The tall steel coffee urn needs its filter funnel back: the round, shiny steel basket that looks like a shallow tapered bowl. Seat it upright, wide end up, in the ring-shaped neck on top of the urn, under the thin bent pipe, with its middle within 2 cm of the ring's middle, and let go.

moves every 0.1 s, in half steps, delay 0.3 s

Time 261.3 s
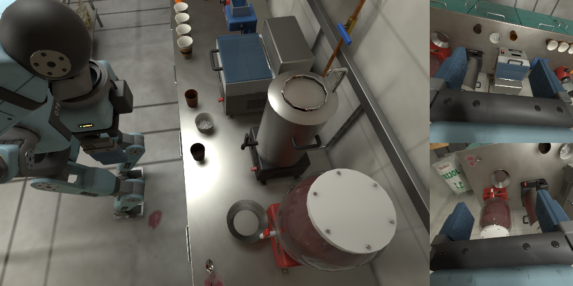C561 R460587304500600500487500599094e375587278 L405577409500600500487500599094e368578489

hold
R498504498
R496510496502504500497
R494524492502508498500
R489538487504510498497
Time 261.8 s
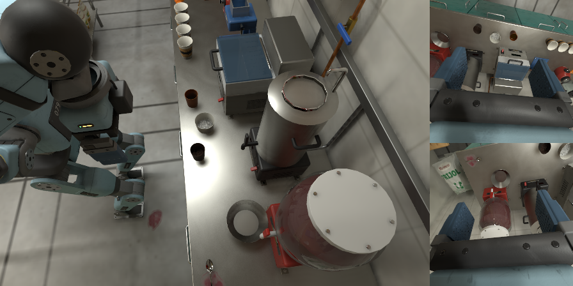C561 R460587304500600500487500599094e375587278 L405577409500600500487500599094e368578489

R483554481506514498500
R476566475508518496496
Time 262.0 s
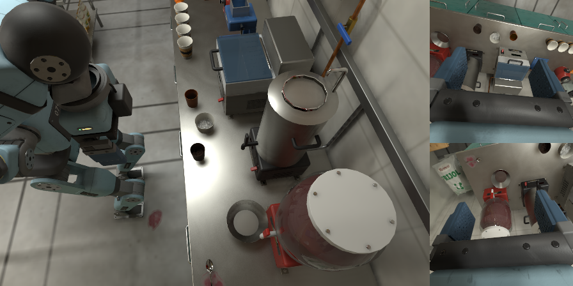C561 R459589304500600501489499599091e374587276 L405577409500600500487500599094e368578489

R474578472508522496500
R472586472508526496496
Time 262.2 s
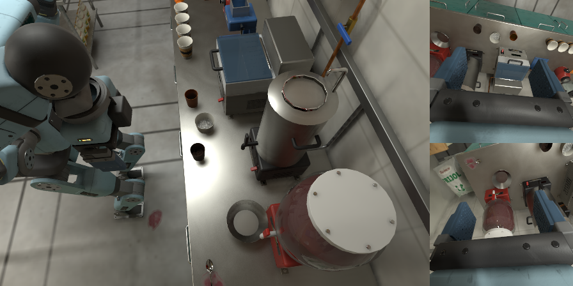C561 R458594302501600502493498600088e372589273 L405578409500600500487500599094e368578489

R470590472510526493500
R470590470510526493496
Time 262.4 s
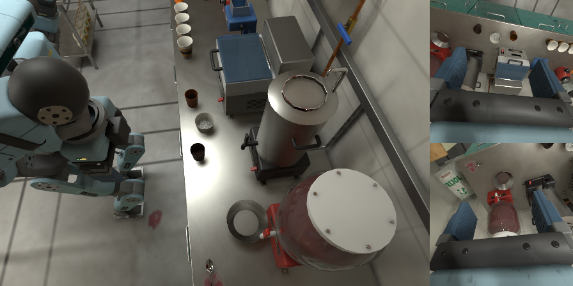C561 R455602299504600505501495600084e368592266 L405578409500600500487500599094e368578489

R470592468510526495500
R472592470510526495496
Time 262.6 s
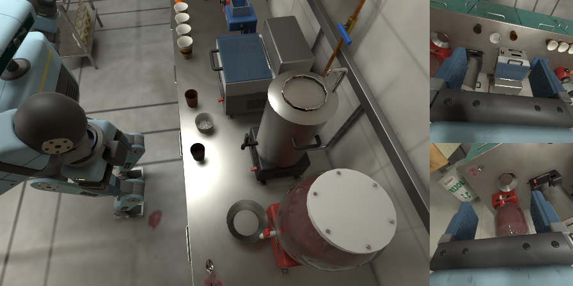C561 R452612296506600507511492599080e363597259 L405577409500600500487500599094e368578489

R474592470510526495500
R478592471510526495496
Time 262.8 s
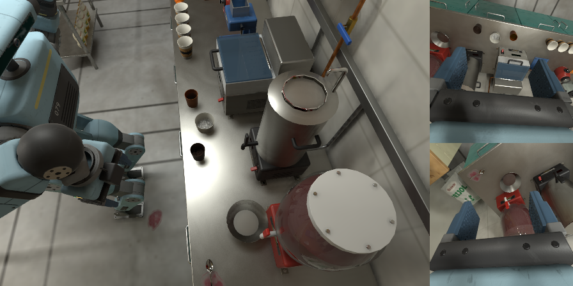C561 R449622293510599510521488597076e358604251 L405577409500600500487500599094e368578489

R484594473508526494500
R488596475508526494496
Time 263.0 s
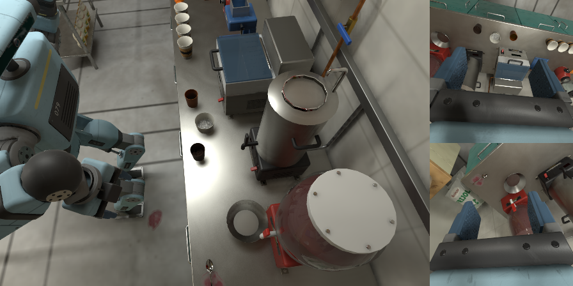C561 R445633289513598513530484594072e354613244 L405577409500600500487500599094e368578489

R495598478510526495500e490610461
R503598482510526495496e484586473
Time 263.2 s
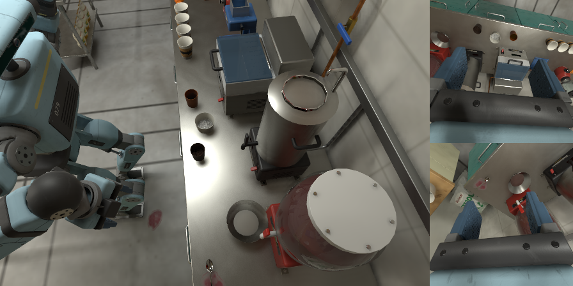C561 R443643286517597515539480590068e350623238 L405577409500600500487500599094e368578489

R509598485508524496500e475548486
R515598487508524496496e472510496
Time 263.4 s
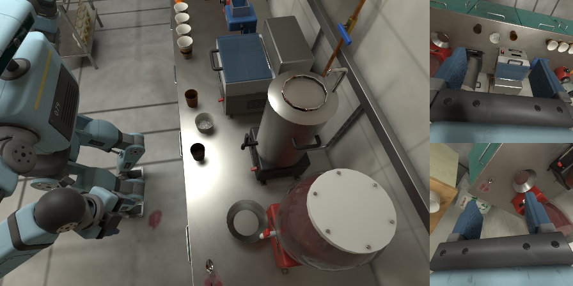C561 R442654284521596516548475584064e348635232 L405577409500600500487500599094e368578489

R521598489508524496500e480498499
R530596492508524496497
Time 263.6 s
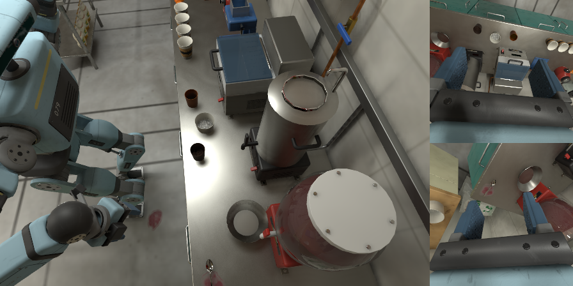C561 R443665282524595518555471578060e347645229 L405577408500600500487500599094e368578489

R540594496508522496500
R546592499508522496497
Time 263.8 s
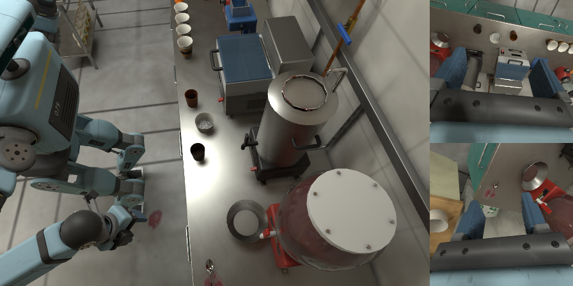C561 R445676280528594518562468572056e344647228 L405577409500600500487500599094e368578489

R552588501506520496500
R558584504506518496500
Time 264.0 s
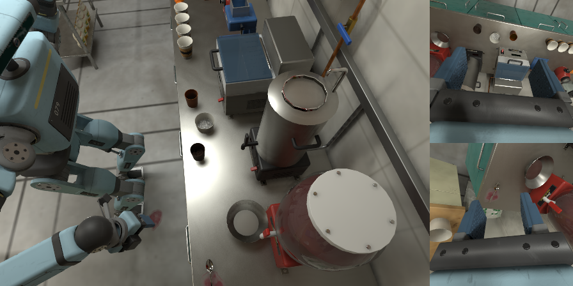C561 R449687280531593519567465565053e343648228 L405577409500600500487500599094e368578489

R563580508506518496500
R567576512506516496496
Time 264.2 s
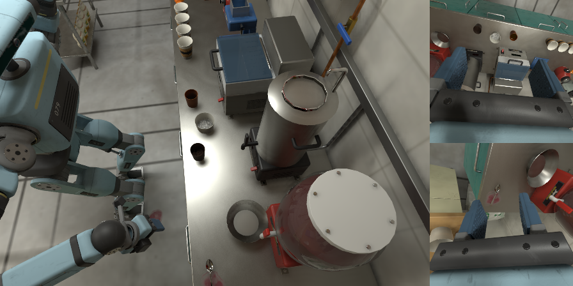C561 R454697280534592519572462558050e347652228 L405578409500600500487500599094e368578489

R573574514504514496500
R575570515504514496500
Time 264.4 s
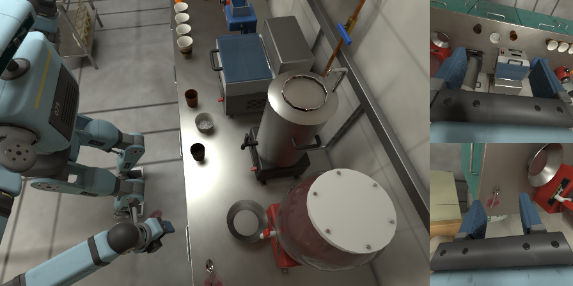C561 R461706281537591518575459552050e353660227 L405577409500600500487500599094e368578489

R577566517504514498500
R579564517504514498497
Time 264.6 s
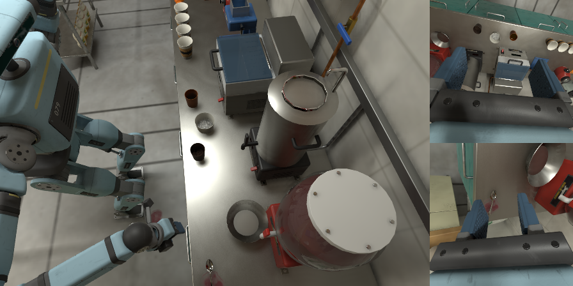C561 R468714282539590518577457547046e359672228 L405577409500600500487500599094e368578489

R579564517502512498500
R577564517502512496500
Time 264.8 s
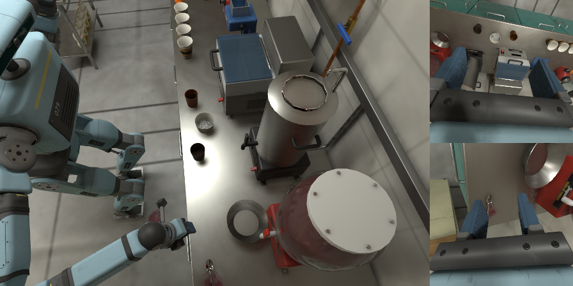C561 R477722284541589518579455542046e366686231 L405577408500600500487500599094e368578489

R575560517504512496500
R571556516504512498497
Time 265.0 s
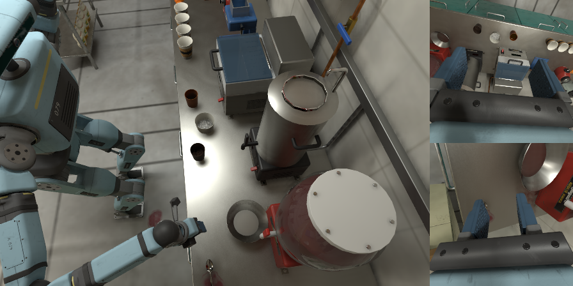C561 R485729286542589517581454538043e374697235 L405577409500600500487500599094e368578489

R559550512502510498500e543536541
R547538509502508498500e532524532
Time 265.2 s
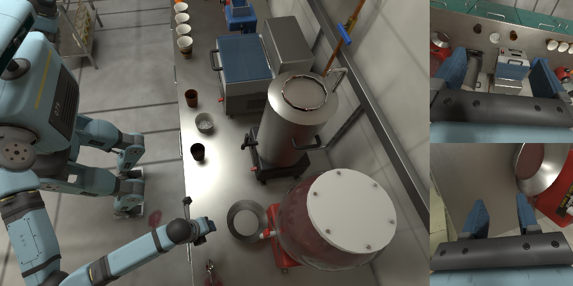C561 R494736288544588516581453534043e380705241 L405578409500600500487500599094e368578489

R532528504
R520518501502504498500
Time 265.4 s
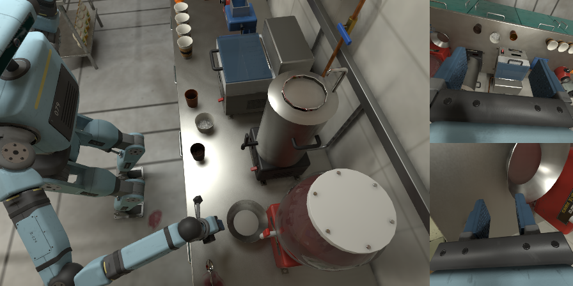C561 R502742290545588516583452530040e386712247 L405577409500600500487500599094e368578489

R510508499
R504504500
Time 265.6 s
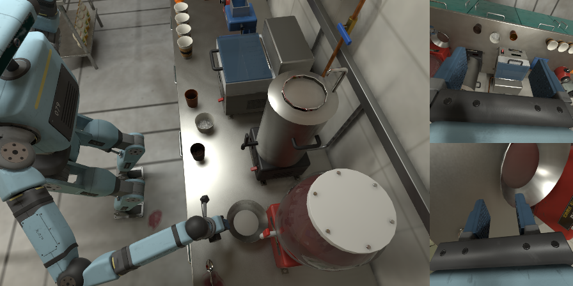C561 R506746291546587515583451528040e390714250 L405578409500600500487500599094e368578489

hold
hold
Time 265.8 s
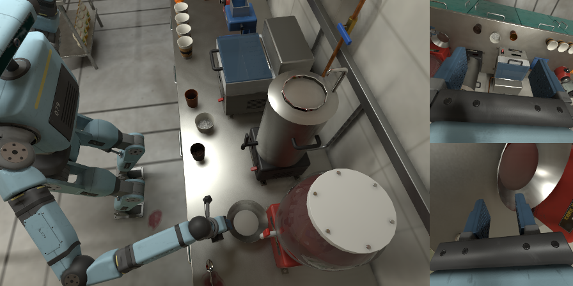C561 R508747292547587515583451526040e392716252 L405578409500600500487500599094e368578489

hold
hold
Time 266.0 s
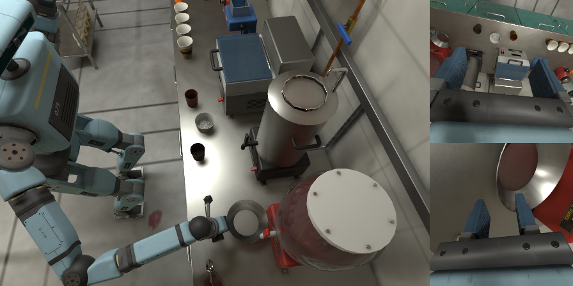C561 R508748292547587515583450526040e392716253 L405577409500600500487500599094e368578489

R502504500
R504510502
R510520503
R514532505
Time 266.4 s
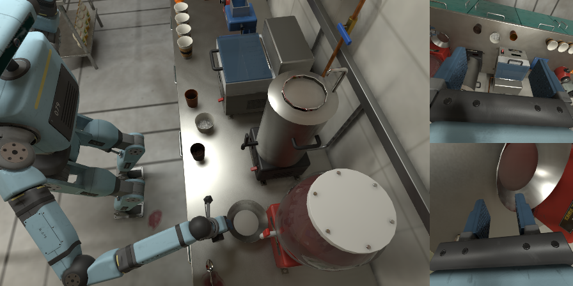C561 R508748291547587515583450526040e392716253 L405577409500600500487500599094e368578489

R518542507
R523546509
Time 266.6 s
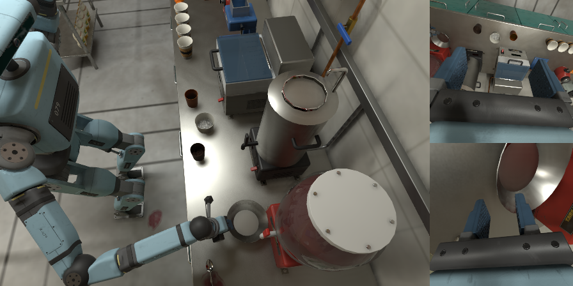C561 R509749292547587515583450526040e392717253 L405577409500600500487500599094e368578489

R521542509
R516534505
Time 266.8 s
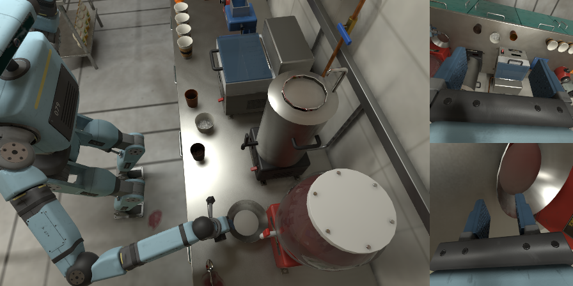C561 R511753292547587515583450526040e393718255 L405577409500600500487500599094e368578489

R510522503
R506514502
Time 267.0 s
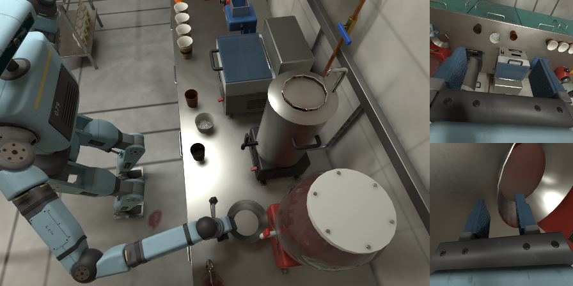C561 R513759293547587515583451526040e395720258 L405577409500600500487500599094e368578489

hold
hold
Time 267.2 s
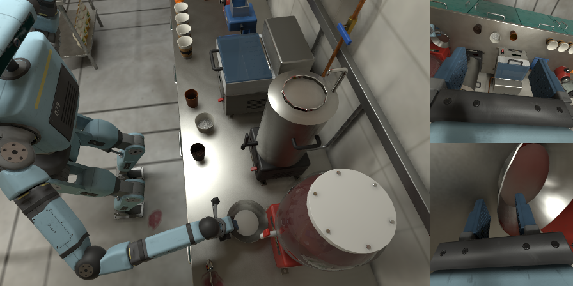C561 R515762294547587515583450526040e396722260 L405578409500600500487500599094e368578489

R500500502500500500460
hold
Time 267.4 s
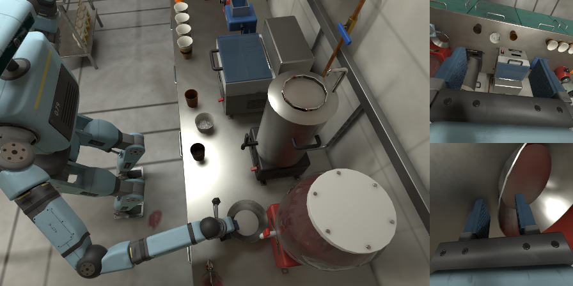C561 R516763294547587515583450526040e397723261 L405577409500600500487500599094e368578489

hold
hold
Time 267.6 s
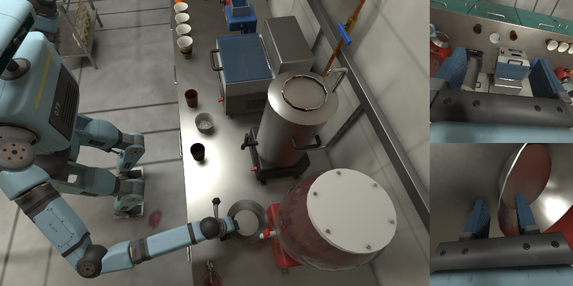C561 R516763294547587515583450526040e397723261 L405578409500600500487500599094e368578489

hold
hold
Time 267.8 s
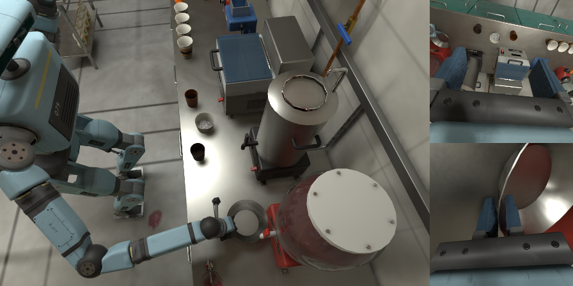C561 R516763294547587515583450526007e397723261 L405577409500600500487500599094e368578489

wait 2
R494498498
R484498497
R470496496500500500500
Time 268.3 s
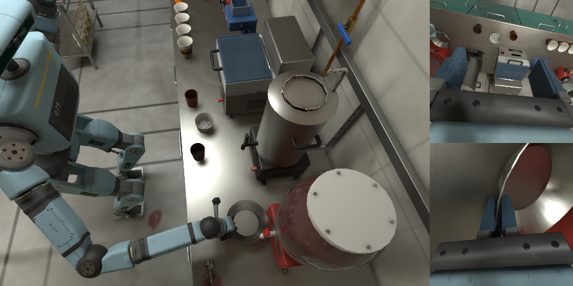C561 R516763294547587515583451526007e397723261 L405577409500600500487500599094e368578489

R456492495
R441490492e453482455
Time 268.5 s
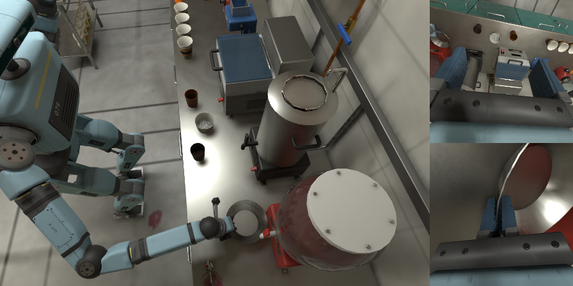C561 R515763294547587515583451526007e397723261 L405578409500600500487500599094e368578489

R431492490e447476449
R435492492
